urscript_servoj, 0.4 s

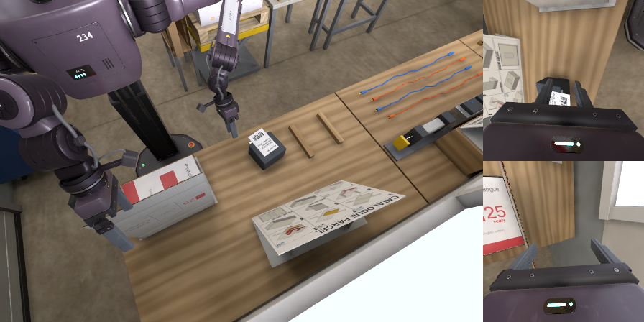R joints 131 9 -118 81 -65 15 72, 627 -28 409, 50 0 -87, 87 0 50, 108. L joints 105 104 -124 137 -52 -29 23, 376 339 151, 47 0 -88, -88 -1 -47, 41. Torso joints 833. Base. Camera 803 160 908, -36 19 -91, 45 89 1
servoj([2.2916, 0.1641, -2.0616, 1.4064, -1.1421, 0.2642, 1.2486]) # right
rq_move(5) # right
servoj([1.8315, 1.8090, -2.1624, 2.3919, -0.9095, -0.5142, 0.3929]) # left
rq_move(159) # left
set_torso([0.833])
set_base([0.000, 0.000, 0.0000])

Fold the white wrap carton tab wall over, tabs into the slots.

servoj([2.2639, 0.1649, -2.0887, 1.4317, -1.0987, 0.2264, 1.2792]) # right
servoj([1.8150, 1.8761, -2.1667, 2.4105, -0.8465, -0.5389, 0.3043]) # left
set_torso([0.834])
